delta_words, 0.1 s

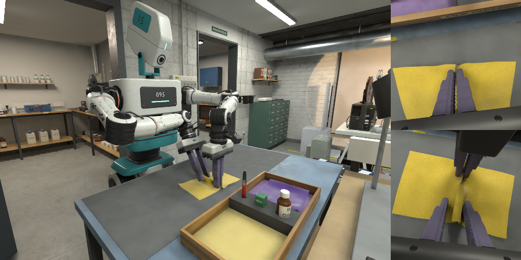R 31 344 718, 34 88 -33, -70 0 -72, 30. L 82 349 661, 0 100 0, -70 0 -72, 5. Base. Camera 364, 0 20 98, 100 1 0

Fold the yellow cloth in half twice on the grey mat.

R down 4 near 1 tipaway 0 close 3 L down 4 tipaway 0 open 2 B500500500
